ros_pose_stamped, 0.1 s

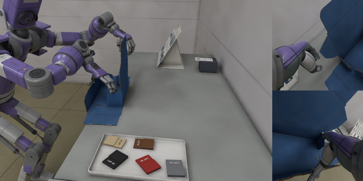R 545 -74 845, 5 -2 -100, 90 -44 6, 96, tips 15 -36 106, 21 130 107, 4 130 108, -12 131 104. L 613 210 957, 14 -3 -99, -96 25 -14, 25, tips 15 -27 124, 21 -67 126, 4 -67 126, -13 -68 122. Base. Camera 849 -1053 1300, -13 90 -41, 99 14 1
right_pose: {position: {x: 0.5445, y: -0.0743, z: 0.8451}, orientation: {x: 0.849, y: 0.528, z: 0.017, w: 0.023}}
right_gripper: {position: 0.0960}
right_thumb: {thumb_x: 0.0150, thumb_y: -0.0363, thumb_z: 0.1062}
right_index: {index_x: 0.0209, index_y: 0.1296, index_z: 0.1067}
right_middle: {middle_x: 0.0040, middle_y: 0.1304, middle_z: 0.1079}
right_ring: {ring_x: -0.0124, ring_y: 0.1305, ring_z: 0.1041}
left_pose: {position: {x: 0.6132, y: 0.2095, z: 0.9574}, orientation: {x: -0.610, y: 0.789, z: -0.054, w: 0.045}}
left_gripper: {position: 0.0248}
left_thumb: {thumb_x: 0.0153, thumb_y: -0.0269, thumb_z: 0.1240}
left_index: {index_x: 0.0208, index_y: -0.0666, index_z: 0.1256}
left_middle: {middle_x: 0.0042, middle_y: -0.0668, middle_z: 0.1255}
left_ring: {ring_x: -0.0126, ring_y: -0.0678, ring_z: 0.1218}
base: {forward: 0.0000, left: 0.0000, turn_left: 0.000}

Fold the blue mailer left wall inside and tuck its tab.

right_pose: {position: {x: 0.5450, y: -0.0742, z: 0.8399}, orientation: {x: 0.848, y: 0.530, z: 0.012, w: 0.017}}
right_thumb: {thumb_x: 0.0145, thumb_y: -0.0347, thumb_z: 0.1076}
right_index: {index_x: 0.0209, index_y: 0.1296, index_z: 0.1064}
right_middle: {middle_x: 0.0049, middle_y: 0.1239, middle_z: 0.1117}
right_ring: {ring_x: -0.0123, ring_y: 0.1305, ring_z: 0.1041}
left_pose: {position: {x: 0.6173, y: 0.2032, z: 0.9574}, orientation: {x: -0.606, y: 0.792, z: -0.054, w: 0.045}}
left_gripper: {position: 0.0216}
left_thumb: {thumb_x: 0.0153, thumb_y: -0.0289, thumb_z: 0.1240}
left_index: {index_x: 0.0208, index_y: -0.0641, index_z: 0.1250}
left_middle: {middle_x: 0.0042, middle_y: -0.0648, middle_z: 0.1250}
left_ring: {ring_x: -0.0126, ring_y: -0.0648, ring_z: 0.1218}
